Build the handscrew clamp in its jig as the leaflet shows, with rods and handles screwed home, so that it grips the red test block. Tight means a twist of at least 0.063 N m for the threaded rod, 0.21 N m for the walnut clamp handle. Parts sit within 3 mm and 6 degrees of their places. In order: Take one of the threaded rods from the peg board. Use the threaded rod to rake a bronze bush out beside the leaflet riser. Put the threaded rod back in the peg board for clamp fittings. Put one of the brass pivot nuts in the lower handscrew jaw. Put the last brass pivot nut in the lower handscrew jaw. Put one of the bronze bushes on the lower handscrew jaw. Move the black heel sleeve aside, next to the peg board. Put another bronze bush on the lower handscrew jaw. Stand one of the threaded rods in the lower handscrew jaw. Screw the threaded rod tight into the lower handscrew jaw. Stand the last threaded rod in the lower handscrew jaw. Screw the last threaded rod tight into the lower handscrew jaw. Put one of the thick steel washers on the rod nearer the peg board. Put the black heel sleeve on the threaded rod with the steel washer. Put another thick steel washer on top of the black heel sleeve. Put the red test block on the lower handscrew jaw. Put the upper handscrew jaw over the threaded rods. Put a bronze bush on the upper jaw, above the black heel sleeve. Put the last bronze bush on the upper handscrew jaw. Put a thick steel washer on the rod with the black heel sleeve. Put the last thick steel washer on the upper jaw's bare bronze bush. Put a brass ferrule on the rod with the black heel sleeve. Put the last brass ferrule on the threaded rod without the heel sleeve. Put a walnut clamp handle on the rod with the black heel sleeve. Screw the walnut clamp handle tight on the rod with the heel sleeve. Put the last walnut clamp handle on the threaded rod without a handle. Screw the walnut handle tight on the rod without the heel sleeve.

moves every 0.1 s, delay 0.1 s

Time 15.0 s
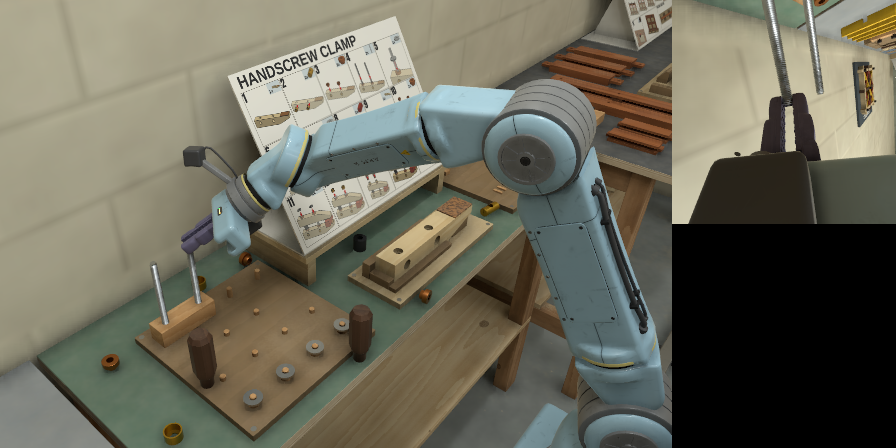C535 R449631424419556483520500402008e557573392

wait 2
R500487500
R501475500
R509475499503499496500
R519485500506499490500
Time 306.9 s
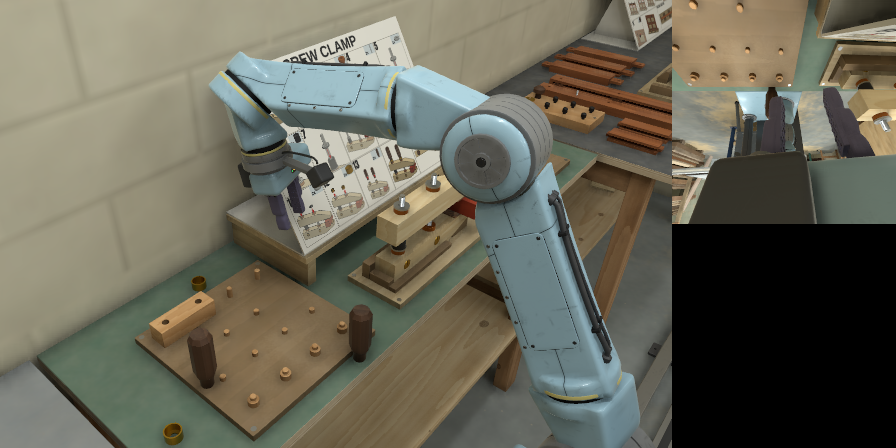C535 R484628430518598493543499590036e546576392

R463514491504507509500
R464519499504507509500
R466524507505507509500
R468528515506507509500
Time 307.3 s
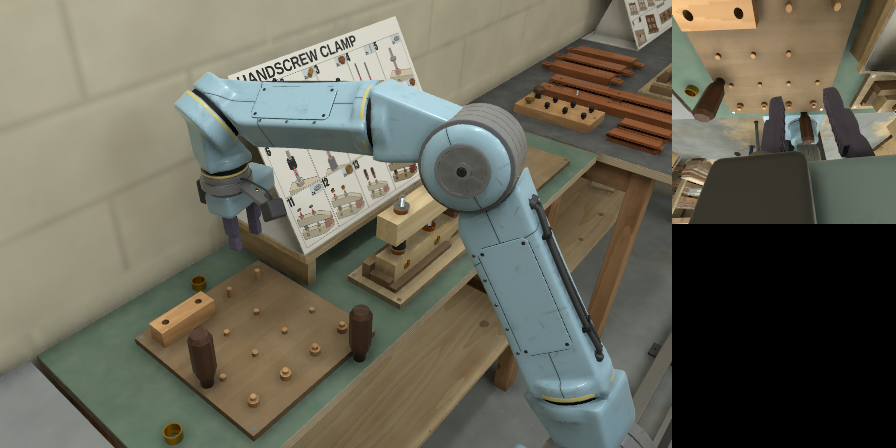C535 R465635425503600499552500585036e537580392

R469532521506507508500
R470534525506507508500
R470535526506507509500
R474534523505506508500
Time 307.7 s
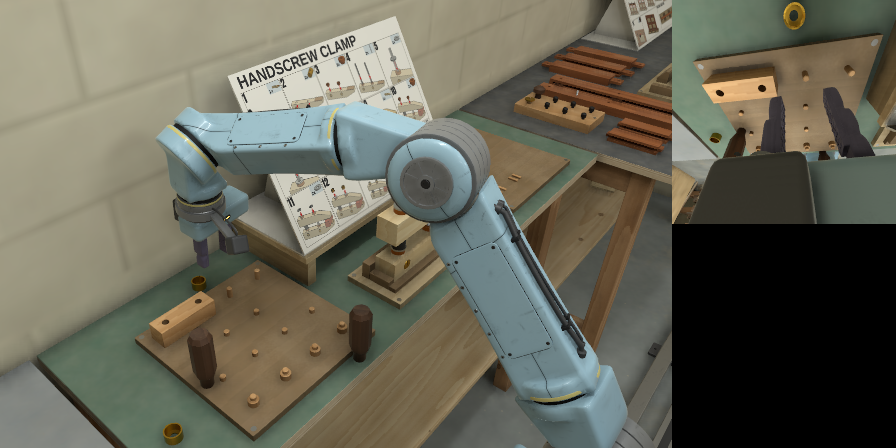C535 R451649434491599508561499579036e529588397

R481533518504504506500
R489524512503503503500
R496511506
R499503502501500501500
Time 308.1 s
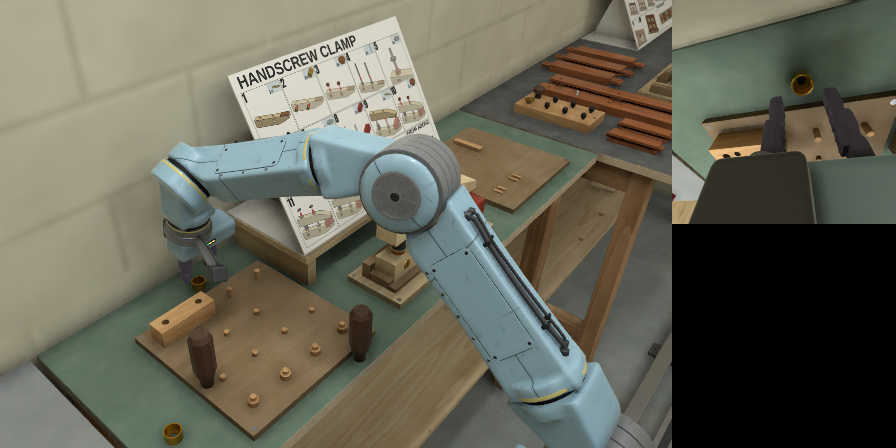C535 R444661440485598513566500575036e525592400

hold
R501500500
hold
R501504501
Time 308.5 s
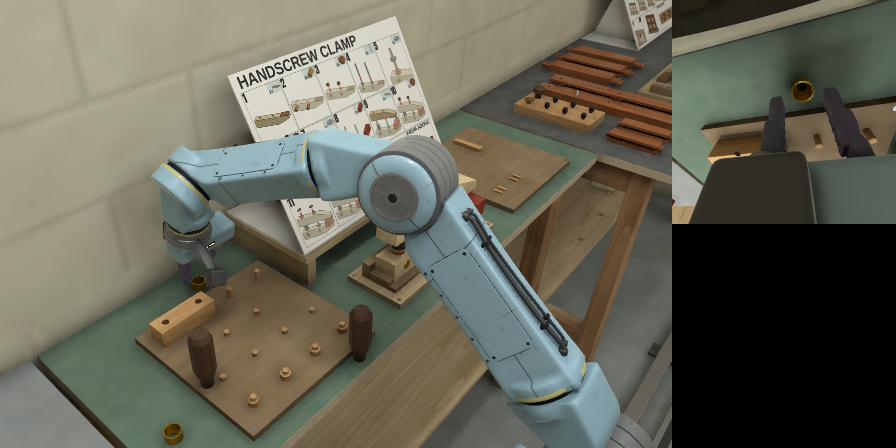C535 R444661441484598514566500575036e525592400

R502511502
R503514501
R502511501
R501507501
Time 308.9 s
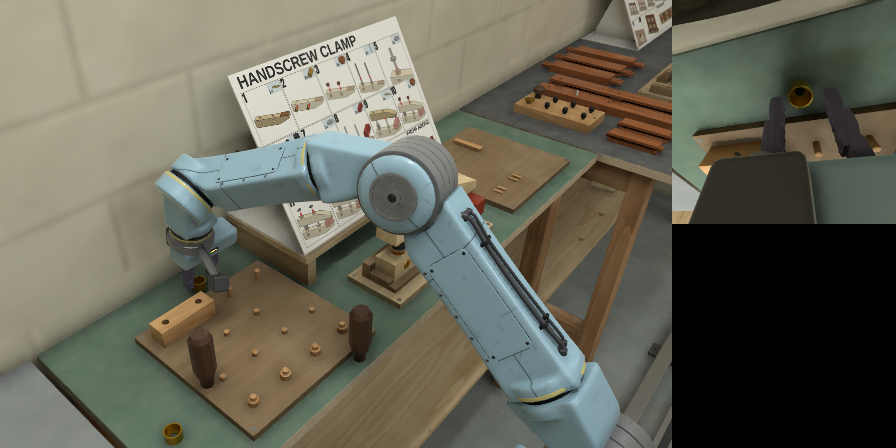C535 R445665441484598514566500575036e525593401

hold
R501501501
R501500501500500499464
hold
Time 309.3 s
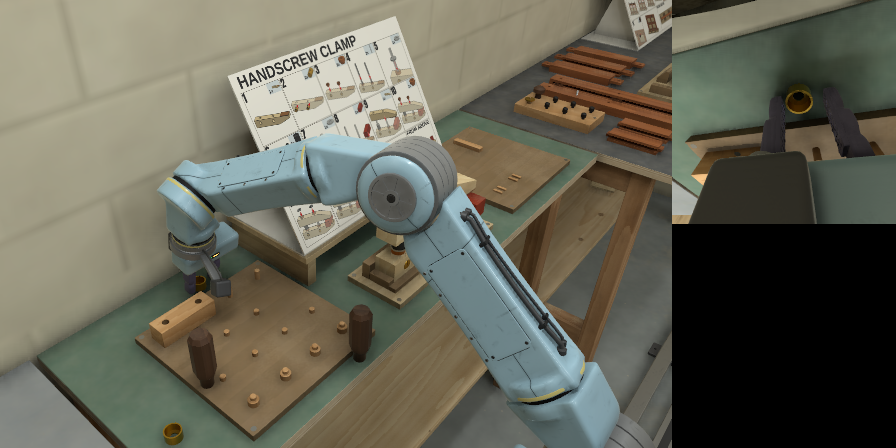C535 R445667441484598514566500575035e525593401

R499500500500500500500
hold
hold
hold
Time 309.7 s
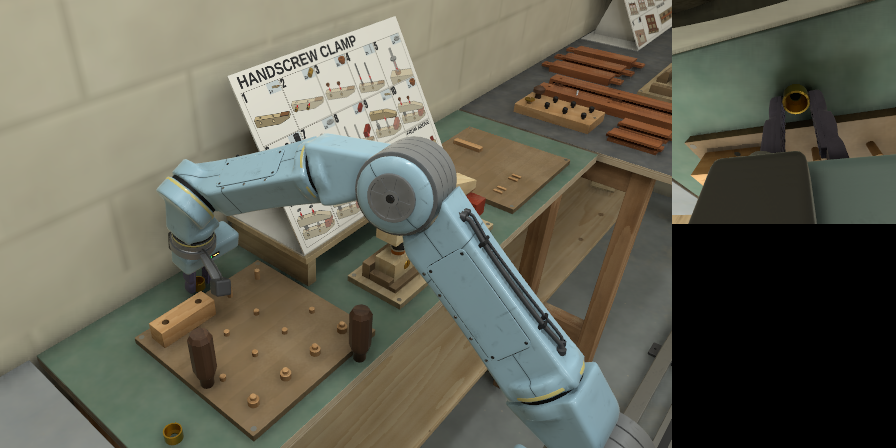C535 R445667441485598514566500575023e524593401

hold
hold
R504486497
R509471493
R520463486e524476488
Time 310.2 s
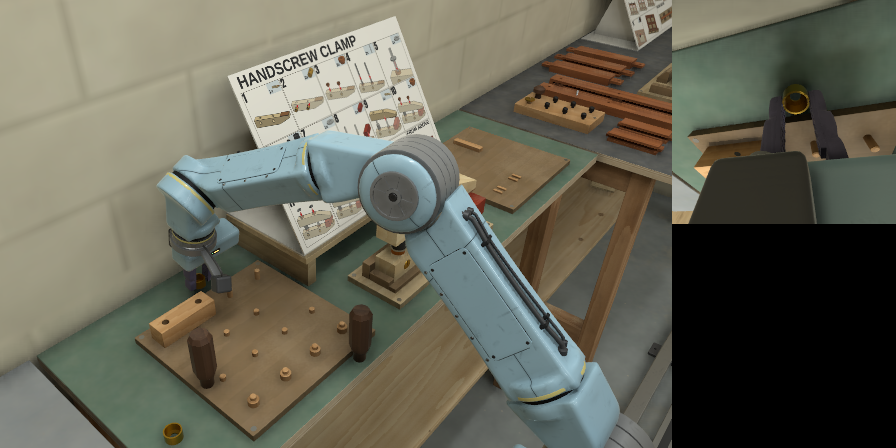C535 R447661440484598514566500575023e527590399

R529465481
R534464478
R534464478
R536468484
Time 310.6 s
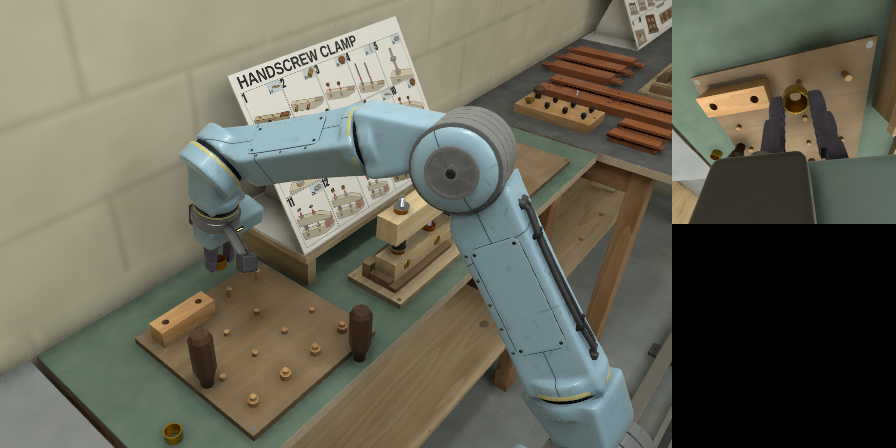C535 R460645431484598514566500575023e542578391

R539471490
R541475498
R543479504
R546483512
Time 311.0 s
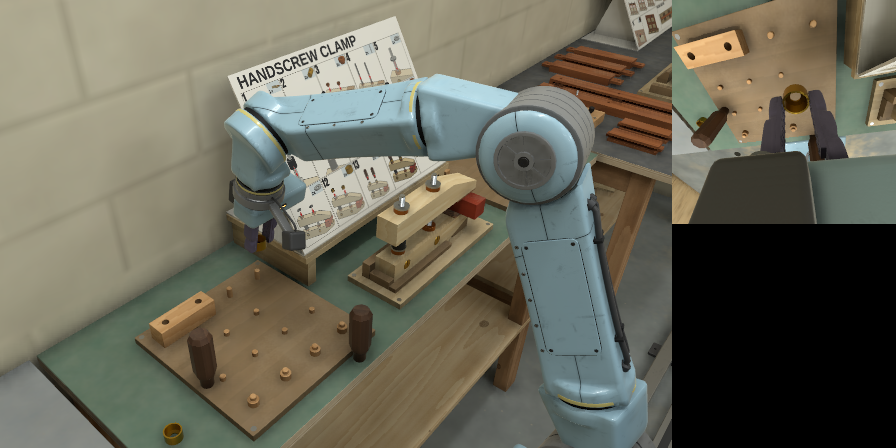C535 R476635429484598514566500575023e553571384

R548485517
R548487520
R547487520
R548487521
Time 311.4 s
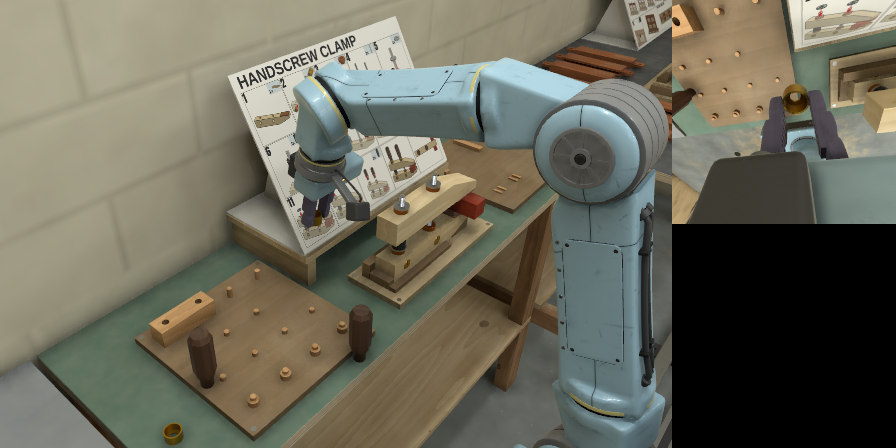C535 R497628436484598514566500575023e565566377

R549488521
R548488521
R546489520
R537496516
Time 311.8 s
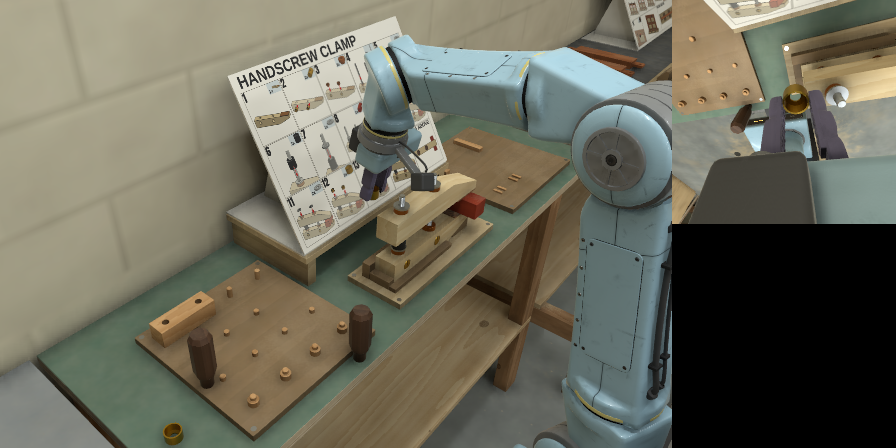C535 R518623445484598514566500575023e573565371

R526503511
R514504506
hold
R500500500
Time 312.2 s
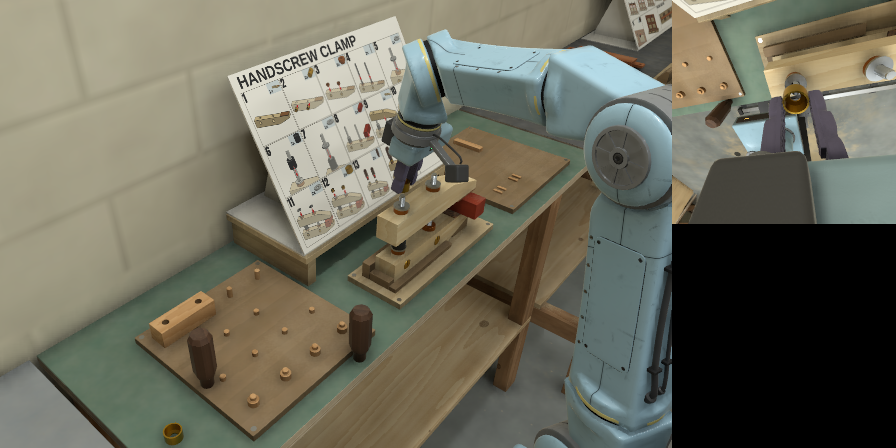C535 R528623449485598514566500575023e575564370

hold
R500501500
R500504500
R501508500
R501511500
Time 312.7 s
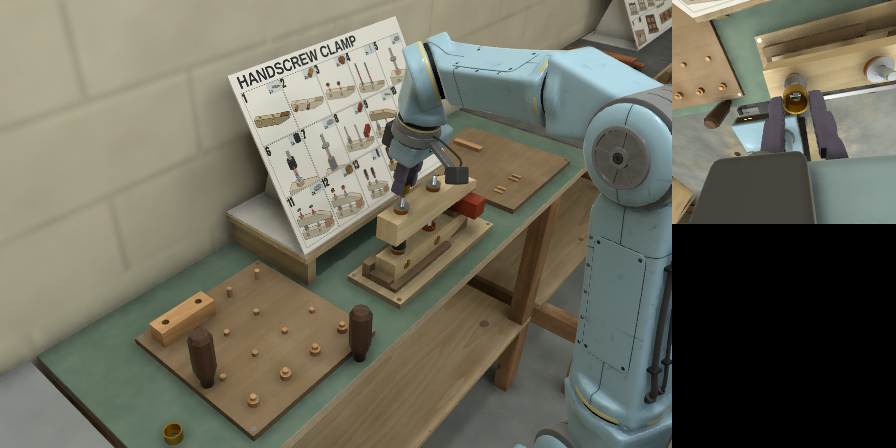C535 R528624449485598514566500575023e575564370

R501510500
R500506500
hold
hold
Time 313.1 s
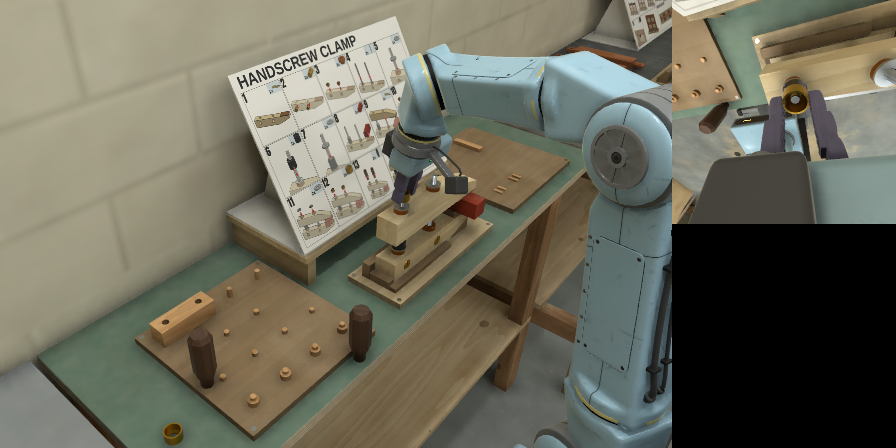C535 R529628449485598514566500575023e575564371

hold
R500504500
R500508500
R500509500
R500507500
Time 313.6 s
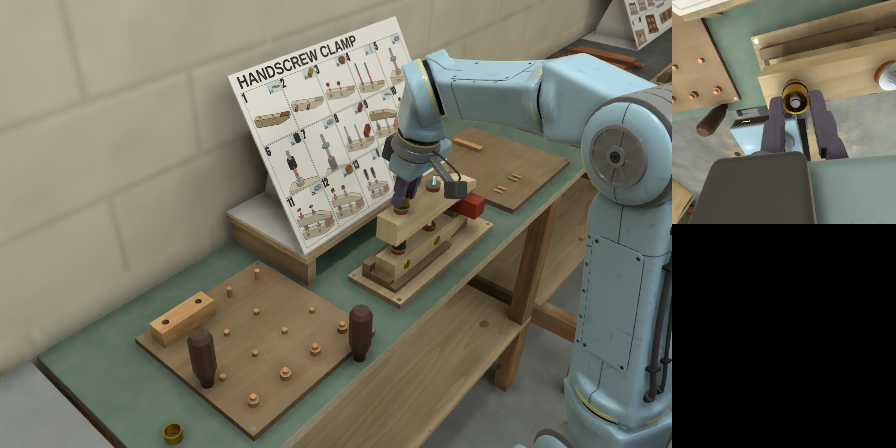C535 R529630449485598514566500575023e575564371

R500504500
hold
hold
R500503500499500500515
R500503500499500500506
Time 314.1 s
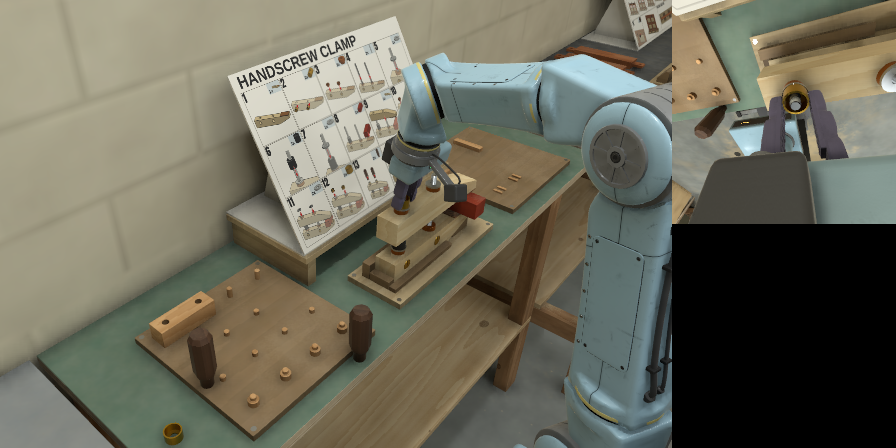C535 R529630449485598514566499575023e575564371

hold
hold
R499500500500500500507
R498500499
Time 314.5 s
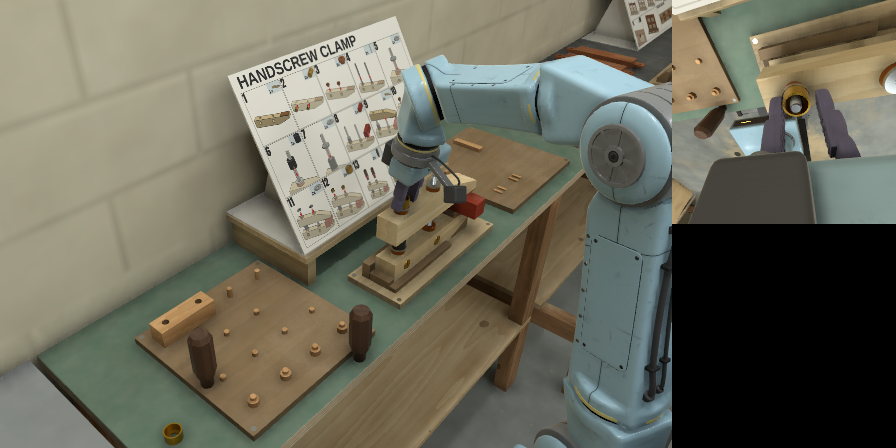C535 R529631449485598513566500575029e575564371

R495492496
R491477491499499499500
R483471483498497497500
R472477474496495495500
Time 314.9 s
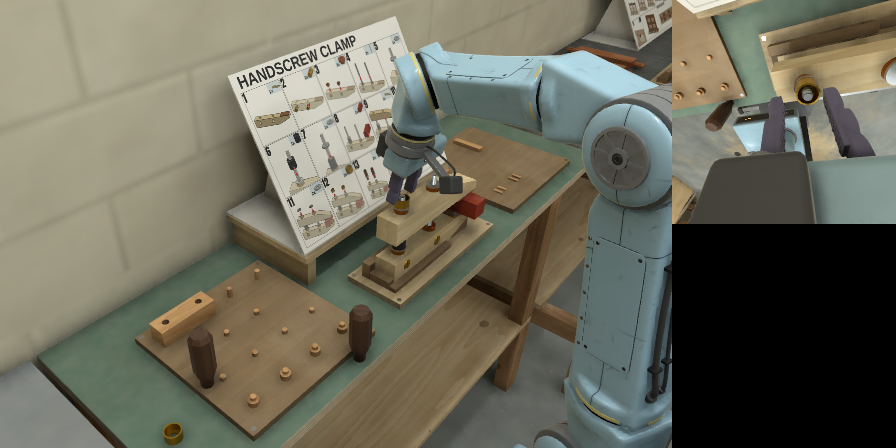C535 R525625446486598512565500576036e575564370

R465486467495495494500
R464492463495494493500
R466497461495494493500
R470502461496494493500
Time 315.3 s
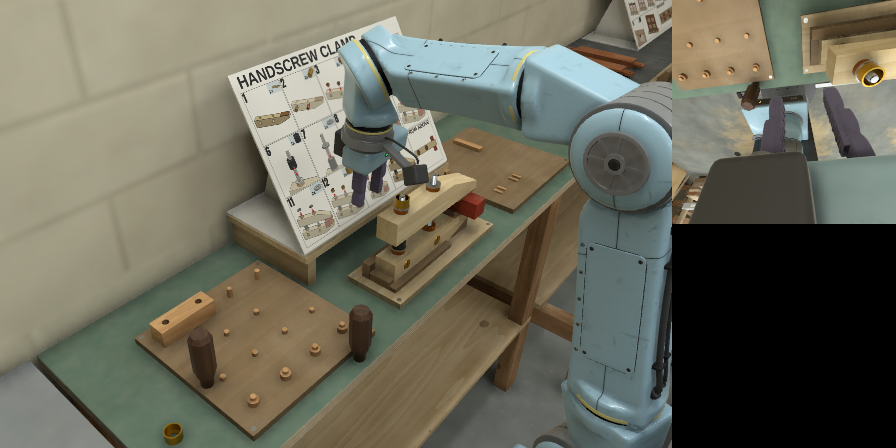C535 R510619431495600505558499581036e572565370

R473507462496494493500
R473509460496494493500
R473510459496495493500
R473511458497495493500
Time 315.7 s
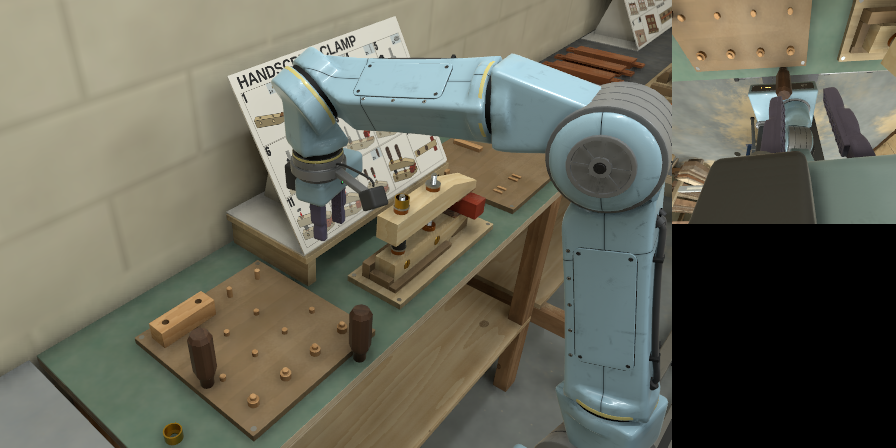C535 R496623412507600498550498586036e564566372

R472511458497494492500
R472511458496494492500
R473511459496494493500e473509511
R473510459496494494500
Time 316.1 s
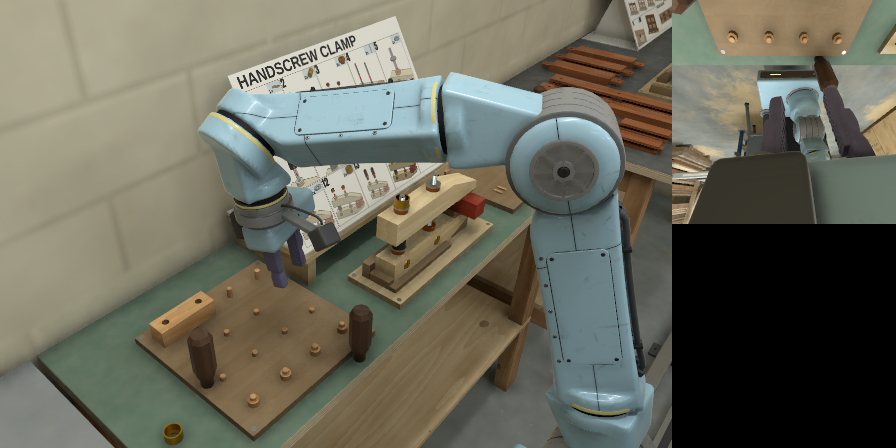C535 R484627393518598494542498591036e554569376

R472511459496494493500
R473511459496495493500
R473513462496495493500
R474515467496494493500
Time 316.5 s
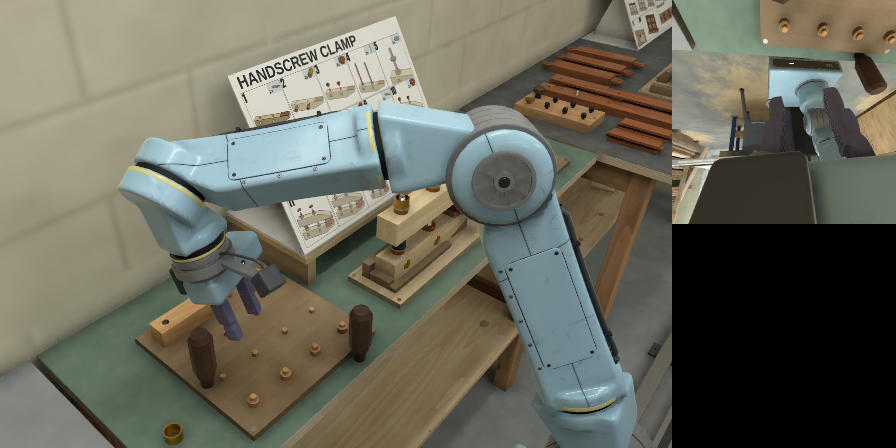C535 R471632375529595490534499594036e538575378

R473521474497494493500
R473527481497495493500
R472533487497495492500
R472539495498494492500
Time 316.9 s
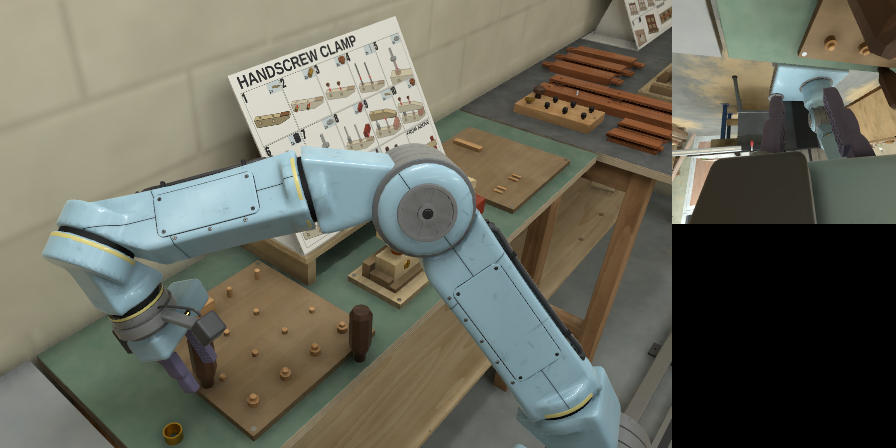C535 R461642367540591489527500596036e524584378

R476541500498495494500
R482539501498496495500
R489529501499497497500
R495514501
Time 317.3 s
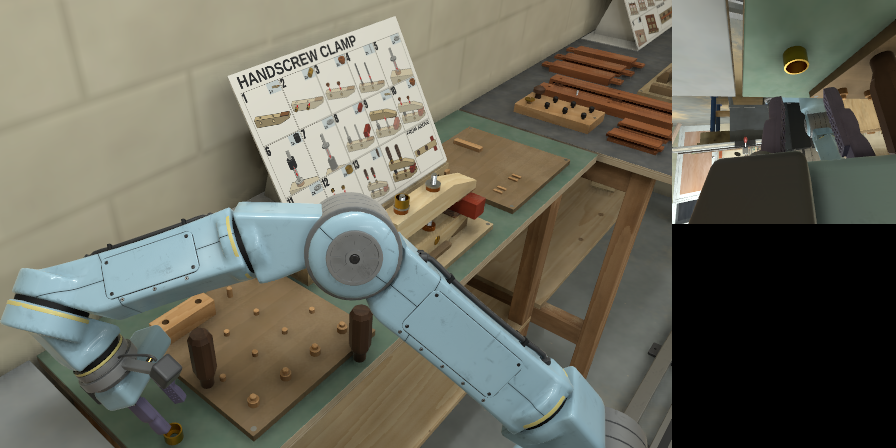C535 R451660366549586490519500598036e506600379

hold
hold
hold
R502507500
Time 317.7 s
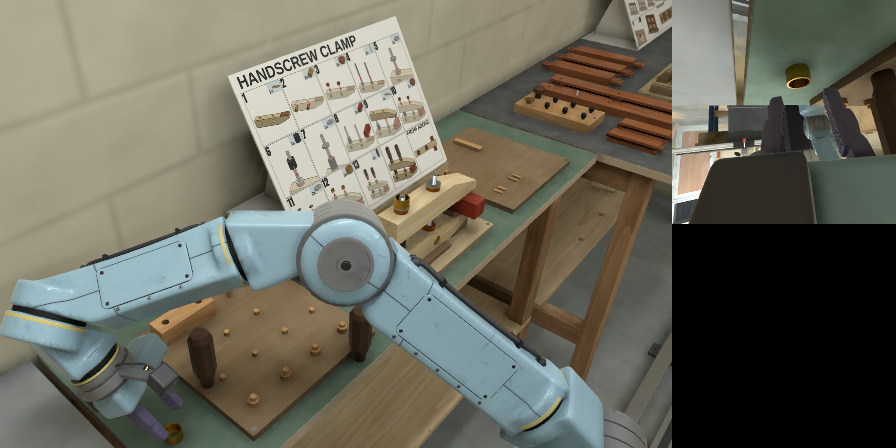C535 R451661366549587490519500598036e506601379

R503514500
R502513501
R501508501
R500504501
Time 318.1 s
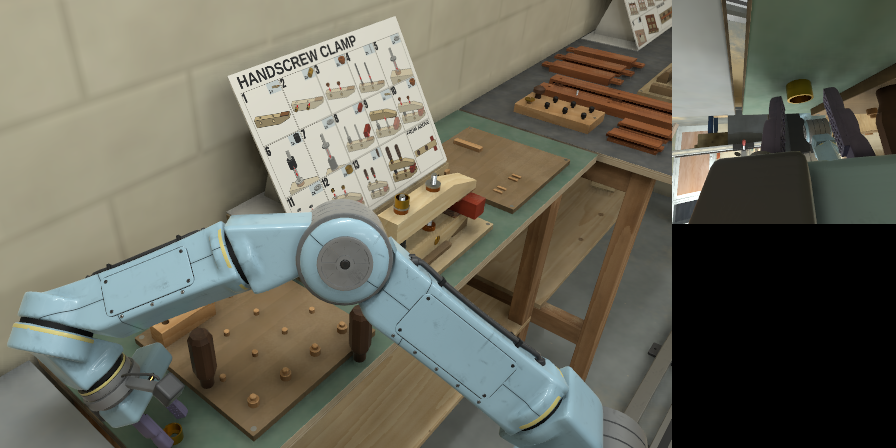C535 R452666367549587490519500598036e506601380

R500502502
hold
hold
R500499499500500500464
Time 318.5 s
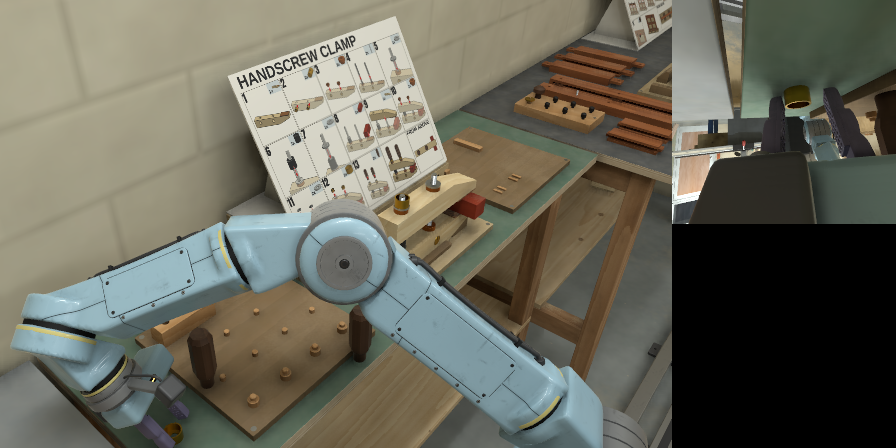C535 R452667367549587490519500598036e506601381

hold
R500500500
hold
hold
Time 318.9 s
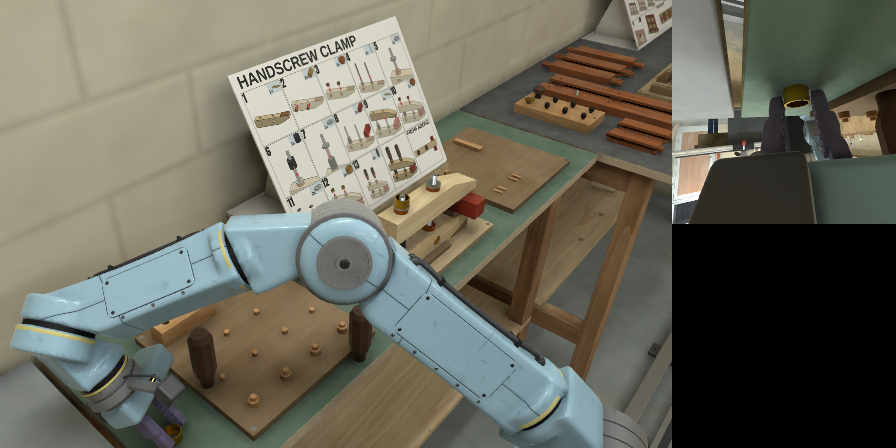C535 R452666367549587490519500598024e506601380

hold
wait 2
R501485499
R504468497e508490497
R510457495
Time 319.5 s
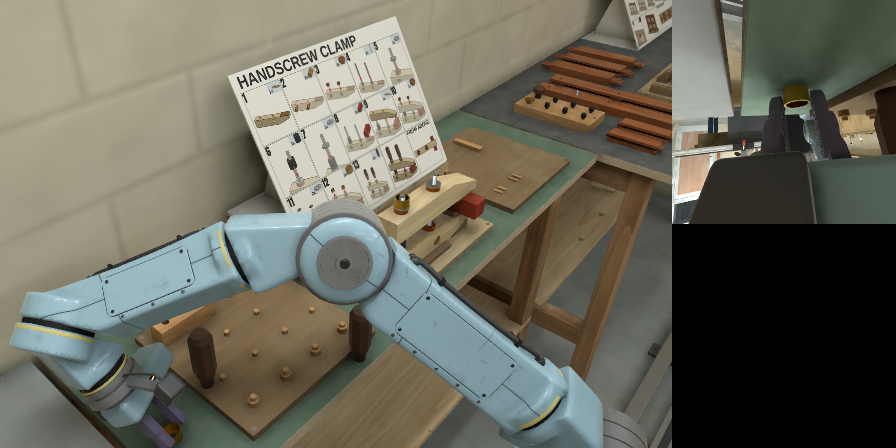C535 R452662367549587490519500598024e507599380

R516456496
R524462504
R529473515
R533480524
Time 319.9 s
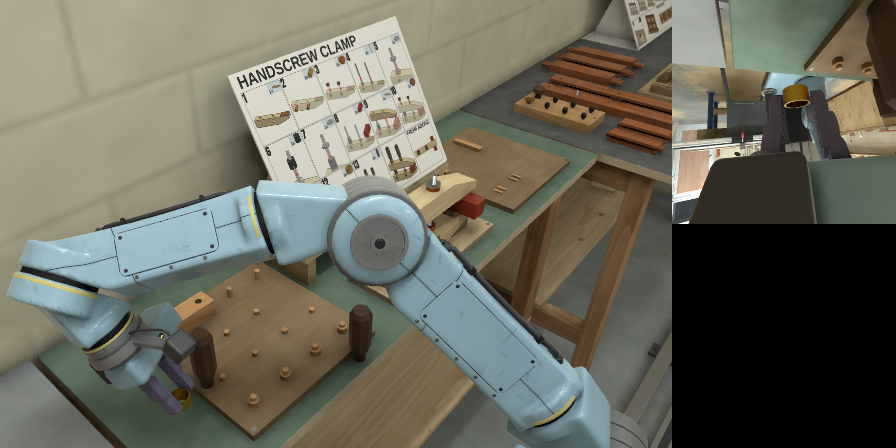C535 R459646366549587490519500598024e515591378

R535484528
R537486532
R538487533
R539487535
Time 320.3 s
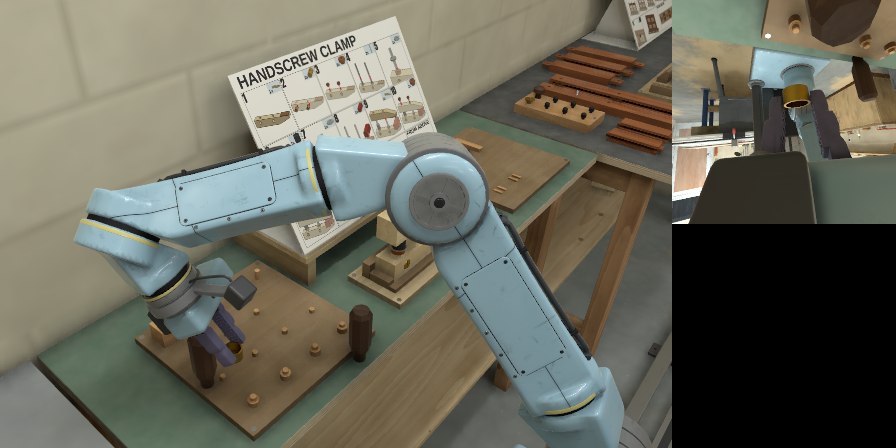C535 R476637380549587490519501598024e534578382

R538487534
R539487534
R539486534
R538487534
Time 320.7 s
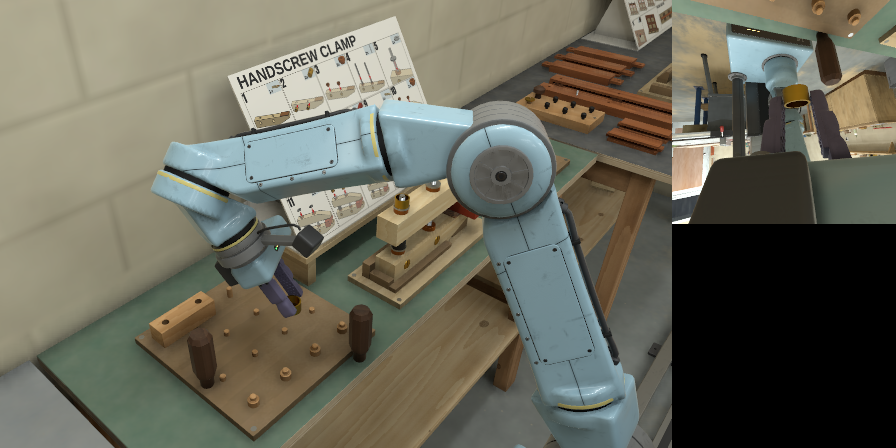C535 R494632395549587490519501598024e549572381

R538487534
R538487534
R537487535
R535489537
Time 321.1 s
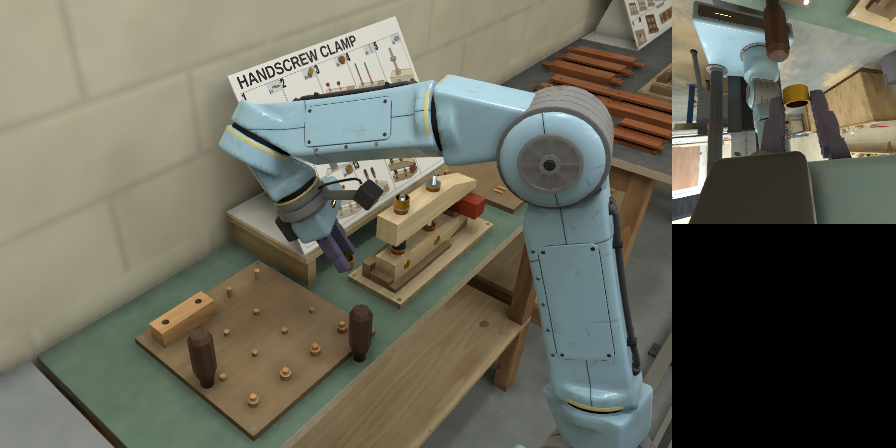C535 R509626408549587490519500598024e557569379

R533490540
R528492541
R525493544
R521495547e501505522
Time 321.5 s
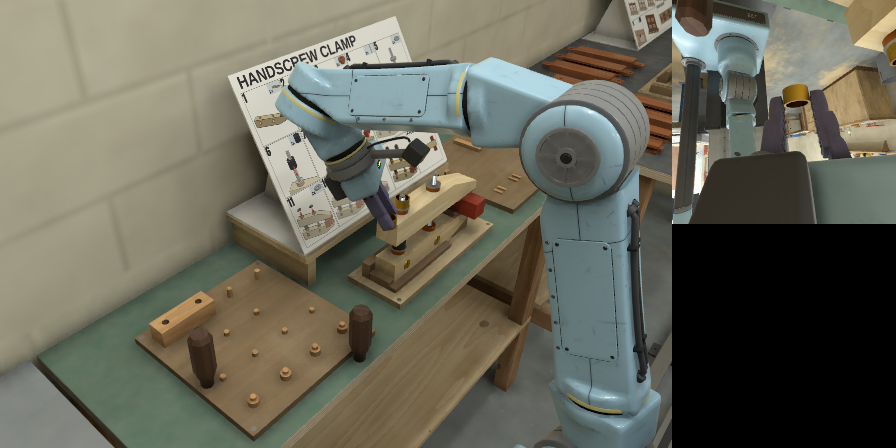C535 R525622428549587490519500598024e563568381

R520496549
R520496551
R518496549
R518497550
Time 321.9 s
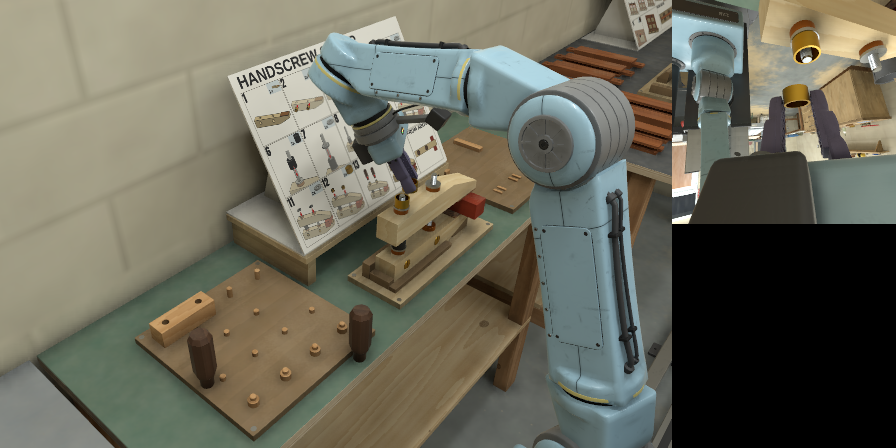C535 R533620447549587490519500598024e563571390

R518498549
R514503539
R510508527
R505506514
